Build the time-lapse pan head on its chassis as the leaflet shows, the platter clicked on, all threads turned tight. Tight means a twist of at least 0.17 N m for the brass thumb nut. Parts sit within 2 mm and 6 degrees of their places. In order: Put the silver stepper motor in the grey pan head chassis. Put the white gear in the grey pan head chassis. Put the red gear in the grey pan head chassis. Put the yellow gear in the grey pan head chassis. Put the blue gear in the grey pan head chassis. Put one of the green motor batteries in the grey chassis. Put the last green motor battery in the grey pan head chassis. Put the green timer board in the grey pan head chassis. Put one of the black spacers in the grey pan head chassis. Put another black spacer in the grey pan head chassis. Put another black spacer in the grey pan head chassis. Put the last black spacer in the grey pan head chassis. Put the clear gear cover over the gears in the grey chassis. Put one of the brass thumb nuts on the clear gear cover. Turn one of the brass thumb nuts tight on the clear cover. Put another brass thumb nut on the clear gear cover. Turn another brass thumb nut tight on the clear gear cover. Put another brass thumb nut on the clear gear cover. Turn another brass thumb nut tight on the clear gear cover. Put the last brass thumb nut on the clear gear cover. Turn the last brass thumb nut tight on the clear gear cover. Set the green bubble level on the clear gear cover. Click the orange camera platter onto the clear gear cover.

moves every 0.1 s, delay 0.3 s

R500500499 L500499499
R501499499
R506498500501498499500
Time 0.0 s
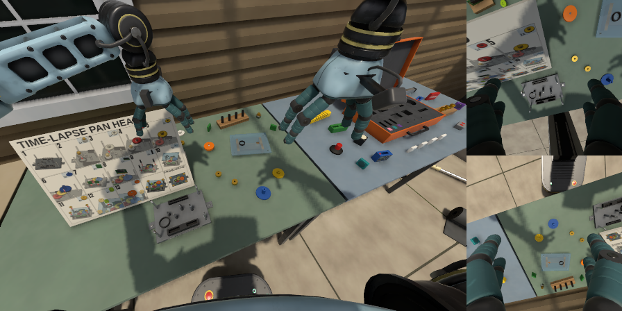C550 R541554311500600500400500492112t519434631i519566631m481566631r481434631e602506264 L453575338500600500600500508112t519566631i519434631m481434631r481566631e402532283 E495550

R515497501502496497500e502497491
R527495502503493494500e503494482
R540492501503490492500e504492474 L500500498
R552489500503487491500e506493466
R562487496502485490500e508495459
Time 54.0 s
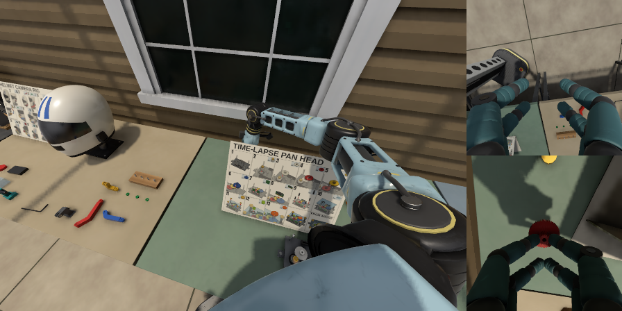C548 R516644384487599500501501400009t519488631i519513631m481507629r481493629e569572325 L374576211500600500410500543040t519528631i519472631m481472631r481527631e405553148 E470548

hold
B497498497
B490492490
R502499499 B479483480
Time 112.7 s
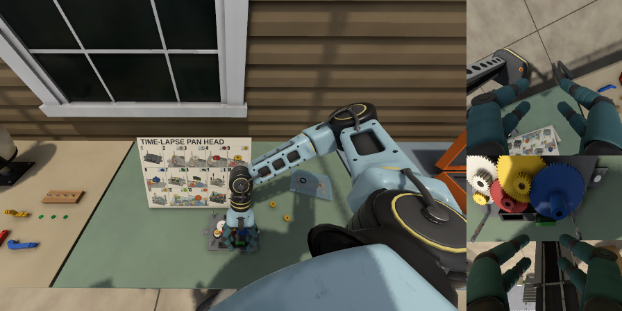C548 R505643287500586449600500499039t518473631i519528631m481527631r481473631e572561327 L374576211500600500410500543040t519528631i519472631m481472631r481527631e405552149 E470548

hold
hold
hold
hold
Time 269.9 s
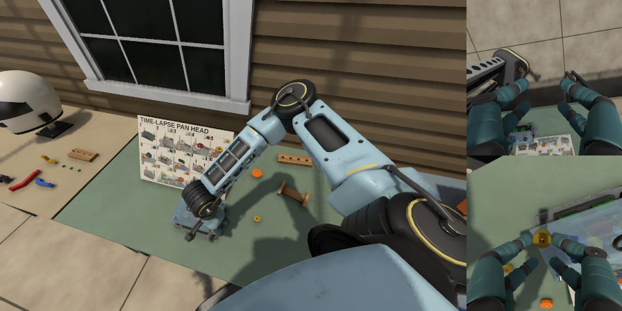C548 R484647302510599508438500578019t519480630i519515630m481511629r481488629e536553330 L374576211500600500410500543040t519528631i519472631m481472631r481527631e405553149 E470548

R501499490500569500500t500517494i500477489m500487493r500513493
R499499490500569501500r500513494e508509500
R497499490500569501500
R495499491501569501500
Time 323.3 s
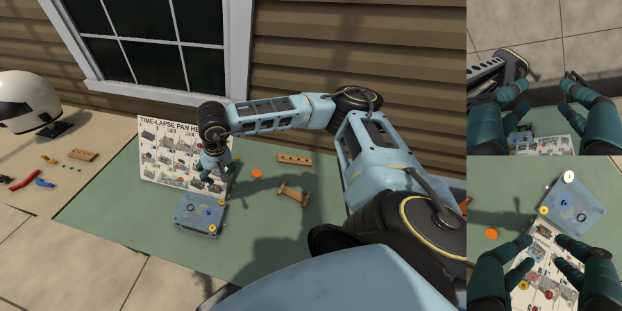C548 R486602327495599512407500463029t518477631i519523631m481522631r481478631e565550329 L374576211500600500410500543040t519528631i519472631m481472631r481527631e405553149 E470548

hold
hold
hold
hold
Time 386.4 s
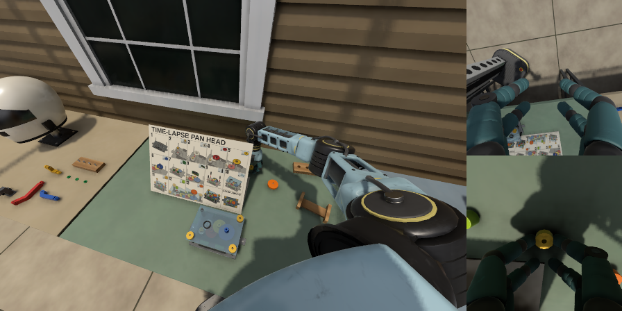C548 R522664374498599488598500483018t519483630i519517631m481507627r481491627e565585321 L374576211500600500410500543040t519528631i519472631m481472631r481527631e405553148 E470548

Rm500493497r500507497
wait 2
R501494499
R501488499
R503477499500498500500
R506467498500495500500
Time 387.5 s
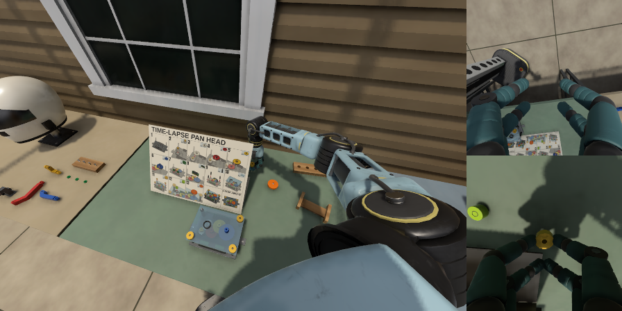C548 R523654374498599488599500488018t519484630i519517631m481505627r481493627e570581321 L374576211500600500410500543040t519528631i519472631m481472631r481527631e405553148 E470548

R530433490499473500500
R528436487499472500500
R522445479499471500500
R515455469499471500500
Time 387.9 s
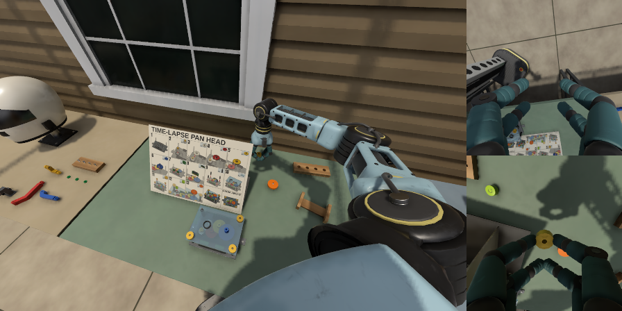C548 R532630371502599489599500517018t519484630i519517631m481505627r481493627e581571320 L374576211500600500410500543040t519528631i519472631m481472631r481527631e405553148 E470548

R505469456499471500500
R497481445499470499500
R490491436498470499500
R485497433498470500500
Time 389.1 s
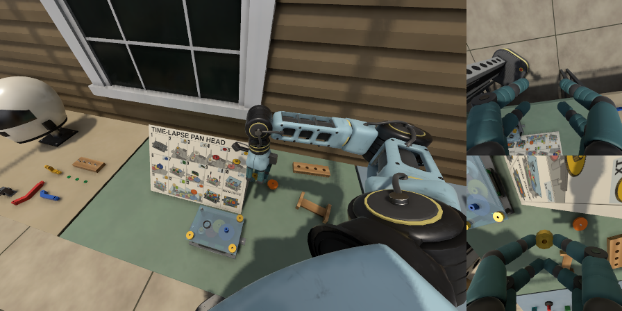C548 R517621329512599495541499591018t519484630i519517631m481505627r481493627e586570318 L374576211500600500410500543040t519528631i519472631m481472631r481527631e405553149 E470548

R434531483500471501500
R436530484500471501500
R442527486500474502500
R450523488501478502500
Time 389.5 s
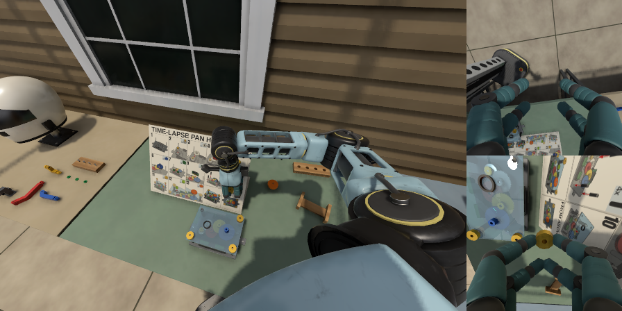C548 R493632323514599499504501600018t519484630i519517631m481505627r481493627e564580323 L374576211500600500410500543040t519528631i519472631m481472631r481527631e405553149 E470548

R463517491501483502500
R475511494501488502500
R487506497
hold
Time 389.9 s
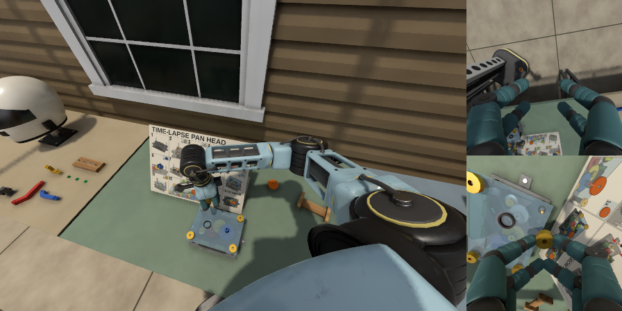C548 R478639319513599502481501598018t519484630i519517631m481505627r481493627e547585323 L374576211500600500410500543040t519528631i519472631m481472631r481527631e406553149 E470548

R499501499
hold
hold
hold
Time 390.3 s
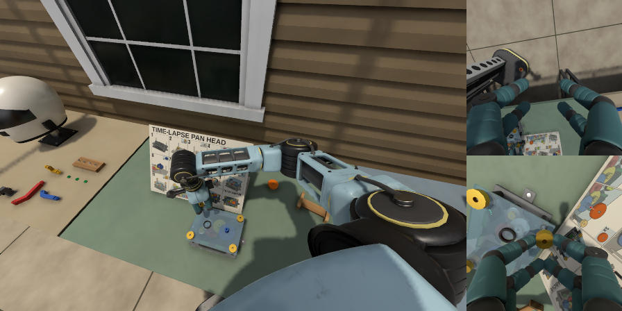C548 R474641318512599503476500597018t519484630i519517631m481505627r481493627e544585323 L374576211500600500410500543040t519528631i519472631m481472631r481527631e406553149 E470548

R501502500
R502504500
R502507500
R502509499
R501510499
R501509500
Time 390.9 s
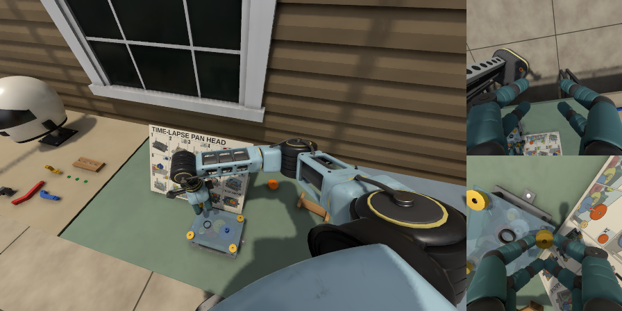C548 R474642318512599503476500597018t519484630i519517631m481505627r481493627e544586323 L374576211500600500410500543040t519528631i519472631m481472631r481527631e406553149 E470548

R501506500
R501505500
R502504500
hold
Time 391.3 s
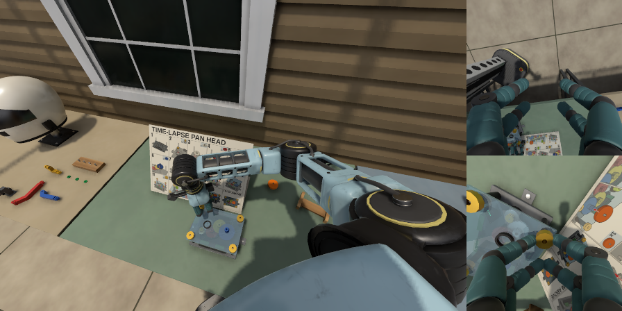C548 R474645318512599503476500597017t519484630i519517631m481505627r481493627e544587322 L374576211500600500410500543040t519528631i519472631m481472631r481527631e406553149 E470548

hold
hold
hold
R501500498500513500500
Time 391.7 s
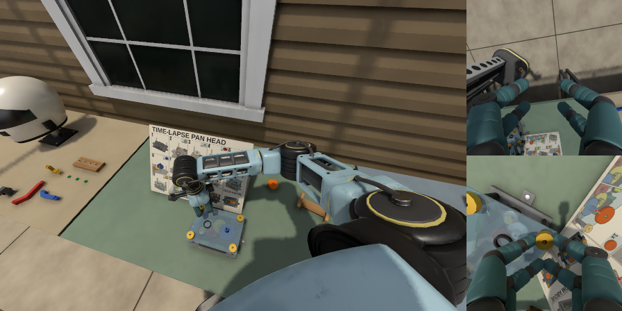C548 R474646318512599503476500597017t519483630i519517631m481505627r481493627e544587322 L374576211500600500410500543040t519528631i519472631m481472631r481527631e405553149 E470548

R501500496500527500500
R501500494500545499500
R500500492500557499500
R498500491500565499500
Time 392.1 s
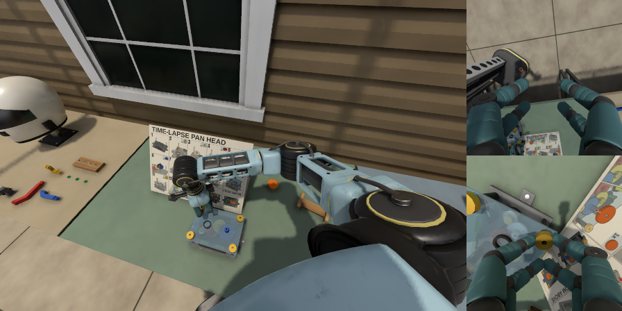C548 R474646318512599502483500599017t518483630i519517631m481505627r481493627e544587322 L374576211500600500410500543040t519528631i519472631m481472631r481527631e405553149 E470548

R496500491501569500500
R495500491501570500500e503517487
R493500492500570500500e503518486
R492500494500570500500e503518486
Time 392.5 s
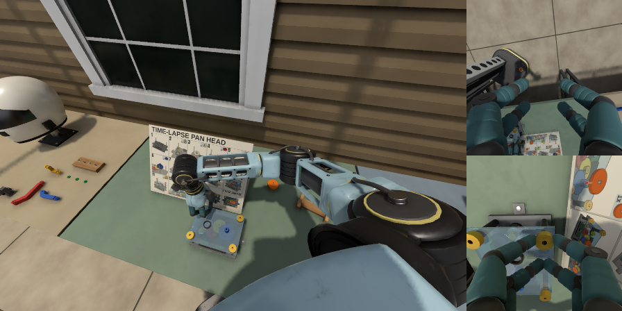C548 R473646316511599494546500589017t518484630i519517631m481505627r481493627e544591319 L374576211500600500410500543040t519528631i519472631m481472631r481527631e405553149 E470548

R491500496500570500500e503517486
R491500498500570500500e503517485
R491500499500570500500
R491500501500570500500
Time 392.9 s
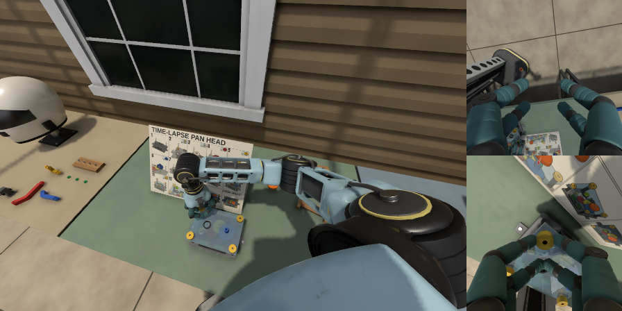C548 R471646313504599488596500527017t518484630i519518631m481505627r481493627e545597315 L374576211500600500410500543040t519528631i519472631m481472631r481527631e405553148 E470548

R491500503500570500500
R493500505501570500500
R494500506501570500500e500510489
R495500507501570500500e501504496
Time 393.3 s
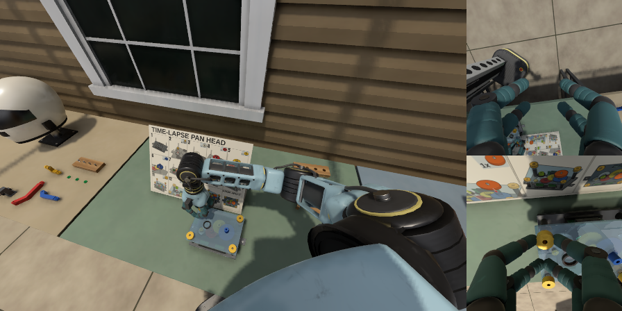C548 R467646314494599489586499448017t519484630i519518631m481505627r481493627e546603310 L374576211500600500410500543040t519528631i519472631m481472631r481527631e405553148 E470548

R497500508500571500500e501499501
R499500508500571500500e501498502
R501500508501570500500e500496505
R503500508501570500500e500494507
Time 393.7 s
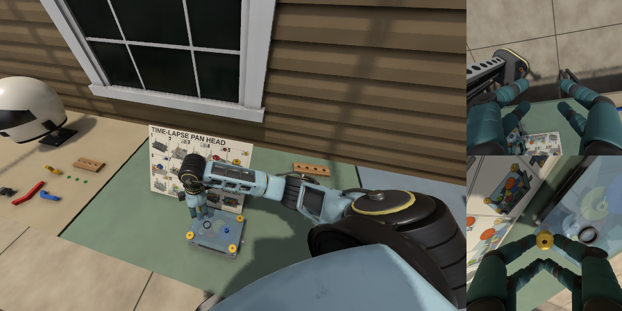C548 R465647317488599497521500402017t519484630i519518631m481505627r481493627e546605307 L374576211500600500410500543040t519528631i519472631m481472631r481527631e405553149 E470548

R504500507501568500500e498493508
R504500506501560500500e497498502
R504500504501549500500e496503497
R503500502501531501500
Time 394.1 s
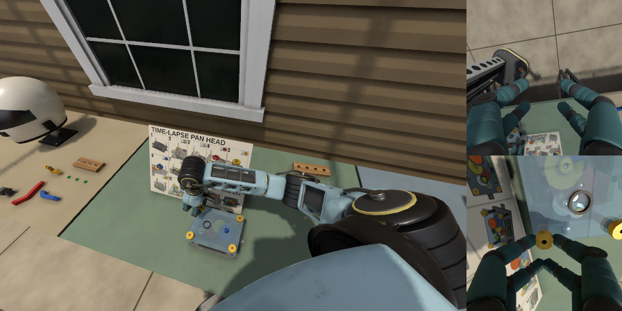C548 R466647320490599507443500418017t519483630i519517631m481505627r481493627e547603309 L374576211500600500410500543040t519528631i519472631m481472631r481527631e405553149 E470548

hold
hold
R499500500500501500500
R499500500500500500500
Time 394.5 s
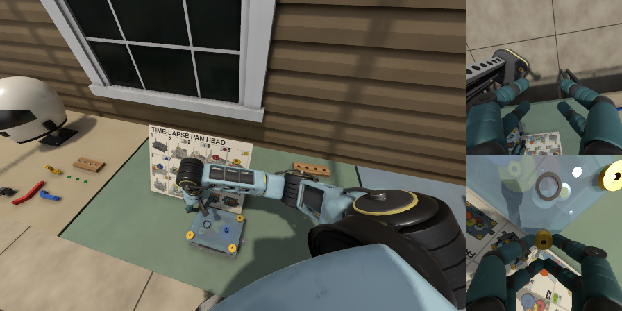C548 R468646322495599511409500458017t519483630i519516631m481505627r481493627e546604309 L374576211500600500410500543040t519528631i519472631m481472631r481527631e405553149 E470548

hold
R499500500500493500500t500507498i500491496m500496498r500504498
R497499499500481500500t500501500i500501500m500499500r500499500
R495499498500464500500t500498500i500502500m500502500r500498500
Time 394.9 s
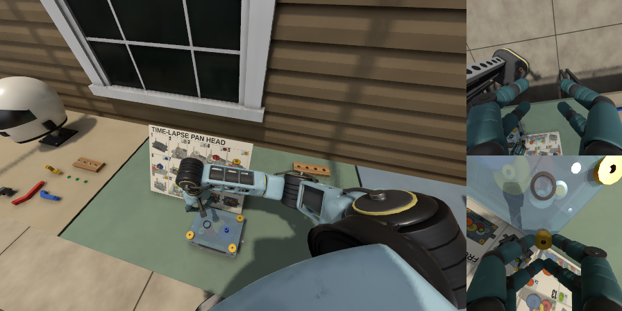C548 R468646322495599511408500460017t519483630i519516631m481505627r481493627e546604309 L374576211500600500410500543040t519528631i519472631m481472631r481527631e405553149 E470548

R494499496500448501500t500496500i500504500m500504500r500496500
R494500493500437501500i500504500m500505500
R496499491500432501500r500497500
R499499490499430501500m500507501r500495501
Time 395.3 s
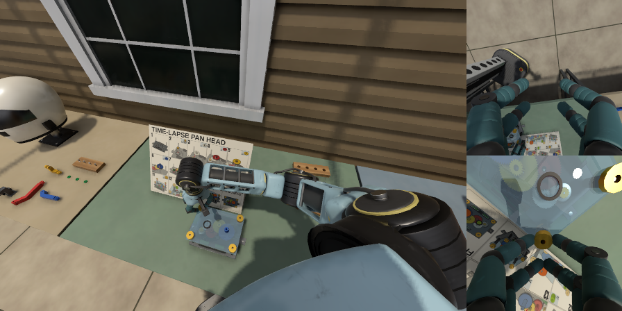C548 R467646321493599509421500438022t519480631i519518631m481506627r481491627e546602311 L374576211500600500410500543040t519528631i519472631m481472631r481527631e405553149 E470548

R501499490499429501500i500501500m500509502r500492502
R503499490499429501500i500501500m500509503r500491503
R504499491499429501500m500508502
R506499491500430500500m500505502r500495502
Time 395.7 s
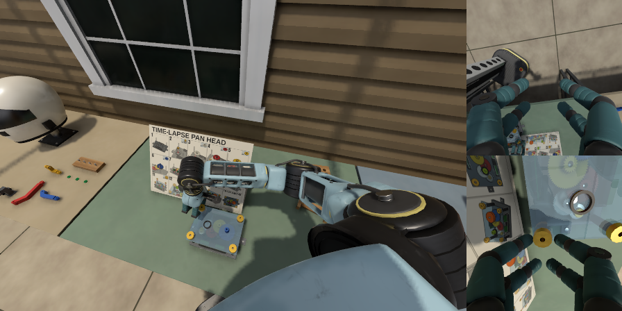C548 R465646318488599502488500401027t519478631i519521631m481512628r481487628e548596316 L374576211500600500410500543040t519528631i519472631m481472631r481527631e406553149 E470548

R507499492500430500500
R509499494499429501500m500502501
R510499496499429501500
R511499498499429501500r500499500
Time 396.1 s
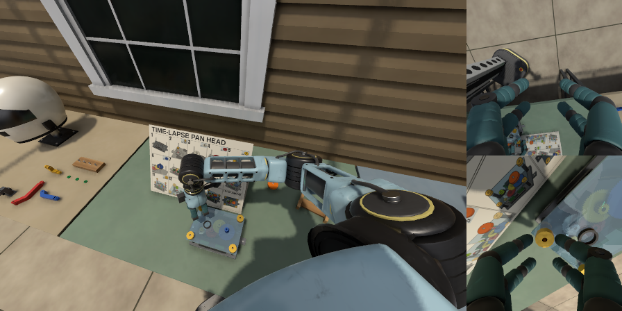C548 R466646314491599492565500424028t519478631i519522631m481521630r481479631e547592319 L374576211500600500410500543040t519528631i519472631m481472631r481527631e405553149 E470548

R512500499499430500500
R511500501499430500500
R511499503500429500500
R510499505500429501500
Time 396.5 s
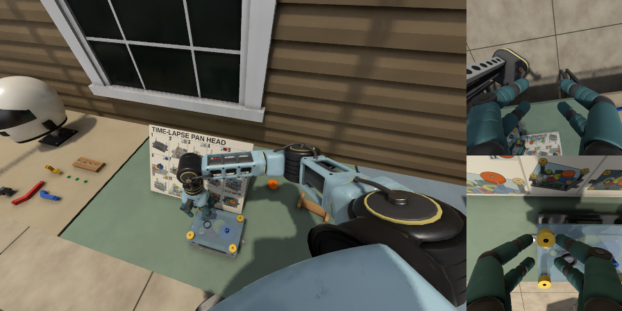C548 R469646313499599488600500496028t519478631i519522631m481522631r481478631e546587322 L374576211500600500410500543040t519528631i519472631m481472631r481527631e406553149 E470548

R509499507499429501500
R507499508499430500500
R505499509499430500500
R503499510500429500500
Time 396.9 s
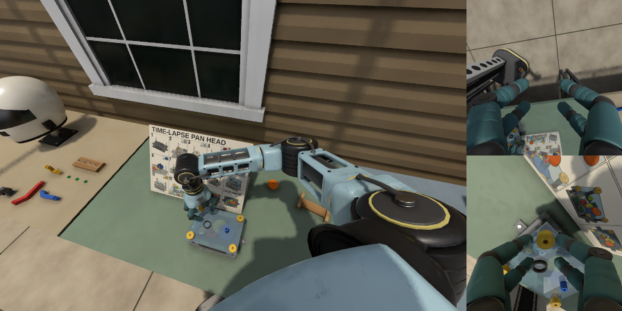C548 R473646314508599492571500570028t519478631i519522631m481522631r481478631e544582324 L374576211500600500410500543040t519528631i519472631m481472631r481527631e406553149 E470548

R501500510500429500500
R499500509500435500500t500504500i500495500m500495500r500505500
R498500507499445500500
Rt500504500
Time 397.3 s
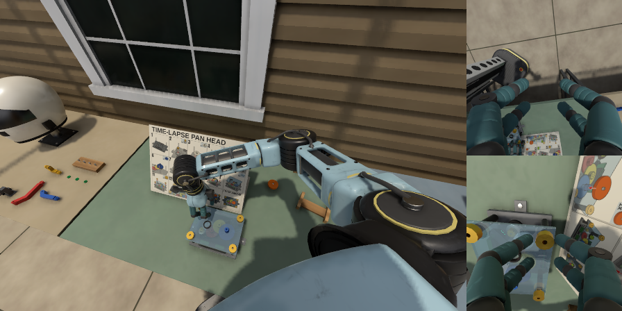C548 R474646317512599500497500600028t519478631i519522631m481522631r481478631e542578326 L374576211500600500410500543040t519528631i519472631m481472631r481527631e406553149 E470548

R501499500500496500500t499500500i500499500m500499500r500501500
R503499497500526500500t500504499i500494498m500494498r500506498
R504499493500549500500t500508497i500487495m500487495r500513495
R503500491500562500500t500512495i500482492m500482492r500517492
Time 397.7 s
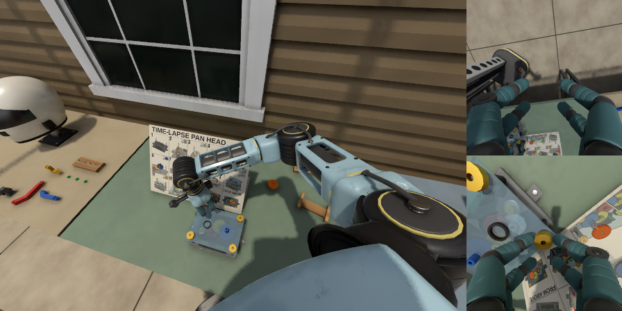C548 R473646320511599507445500584022t519481631i519518631m481518631r481482631e541576327 L374576211500600500410500543040t519528631i519472631m481472631r481527631e406553149 E470548

R502500490501568500500i500483493m500487494r500513494
R500499489501570500500t500512496i500482493m500491497r500509497e505517493
R498499489501570500500e506516493
R496499490500571500500i500481492
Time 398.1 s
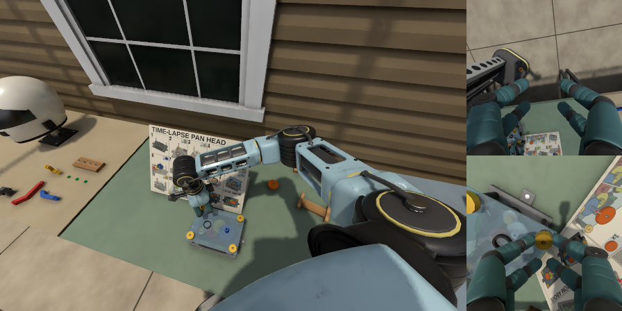C548 R474646317512599499505500600018t518483630i519517630m481506626r481494626e542579326 L374576211500600500410500543040t519528631i519472631m481472631r481527631e405553148 E470548

R494499491500571500500m500493497
R493499493500571500500
R492499494500570500500
R491499496500570500500
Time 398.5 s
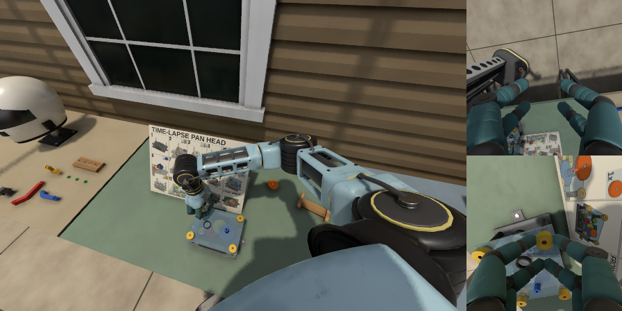C548 R472647314508599491577500564018t518484630i519517631m481506627r481494627e544584324 L374576211500600500410500543040t519528631i519472631m481472631r481527631e406553148 E470548

R490499498501570500500
R490499500501571500500
R490499502501571500500
R491499504500571500500
